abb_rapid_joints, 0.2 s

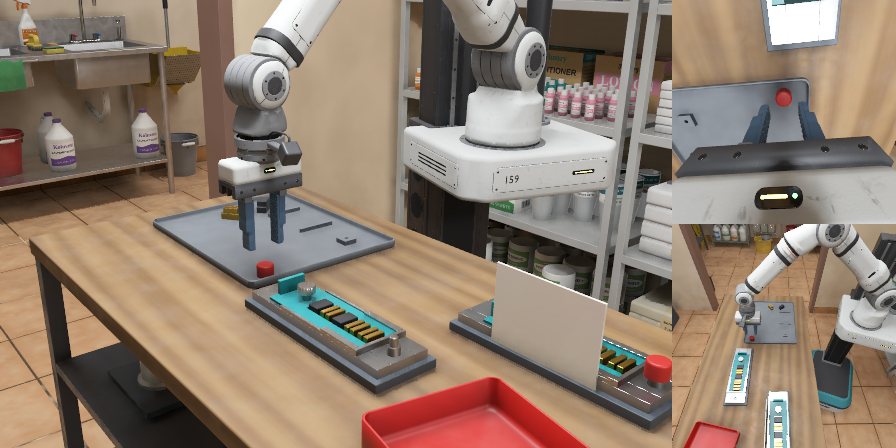R joints 65 45 90 0 44 96, 312 -542 943, 0 0 -100, 33 -95 0, 37. Torso joints 580. Base. Camera 1274 -756 1316, -89 30 -34, 32 95 0
MoveAbsJ [65.1,45.4,90.1,0.2,44.4,95.6], vmax, fine, tool0;
g_MoveTo 37.1;
Set_torso [580.0];
Set_base [0.0,0.0,0.0];

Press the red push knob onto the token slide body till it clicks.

MoveAbsJ [65.0,46.9,90.2,0.2,42.8,95.8], vmax, fine, tool0;
Set_base [0.1,0.0,0.0];
